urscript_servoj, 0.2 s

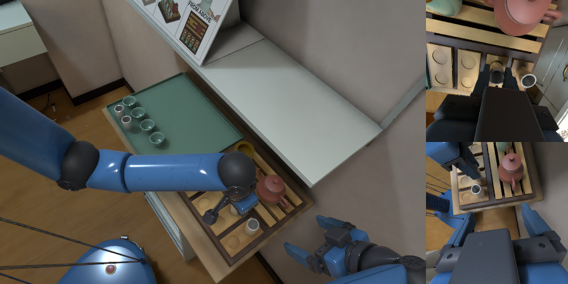R joints 12 38 58 40 -108 -102, 619 -188 164, -10 64 -76, 99 16 0, 94. L joints -31 23 80 -6 -95 40, 538 -35 93, 17 3 -99, 17 -99 0, 29. Torso joints 785. Base. Camera 326 -234 778, 29 48 -83, 89 -45 5
servoj([0.2014, 0.6654, 1.0163, 0.6915, -1.8835, -1.7784]) # right
rq_move(0) # right
servoj([-0.5489, 0.3985, 1.3968, -0.1118, -1.6628, 0.6982]) # left
rq_move(177) # left
set_torso([0.785])
set_base([0.000, 0.000, 0.0000])

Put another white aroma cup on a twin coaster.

servoj([-0.5512, 0.3992, 1.3786, -0.1121, -1.6449, 0.7021]) # left
rq_move(183) # left
set_base([0.000, 0.000, 0.0006])
